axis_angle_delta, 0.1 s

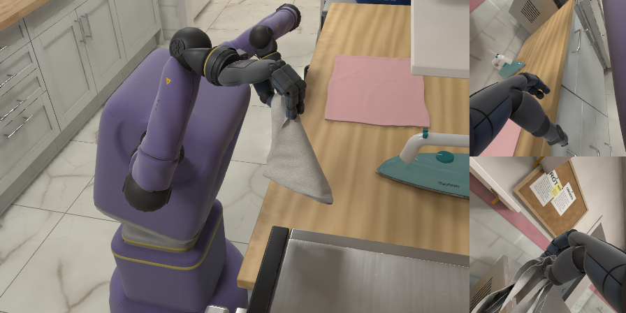R 540 -507 1322, 62 -32 -72, 65 -29 70, 0, tips 17 35 103, 26 48 105, 7 48 105. L 392 118 947, 7 8 -99, -69 73 1, 75, tips 17 5 106, 26 -86 107, 7 -86 107. Camera 656 -1144 1730, -25 76 -61, 96 27 -6

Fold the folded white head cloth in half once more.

right position: 1.1 -3.4 0.7; rotation: -0.15 -0.55 -0.83 8.2; thumb: 0.2 0.8 -0.3; index: 0.0 -0.6 -0.3; middle: 0.0 -0.2 -0.1
left position: 0.0 0.0 0.0; gripper: 7.5; thumb: 0.0 0.0 0.0; index: 0.0 0.1 0.0; middle: 0.0 0.1 0.0
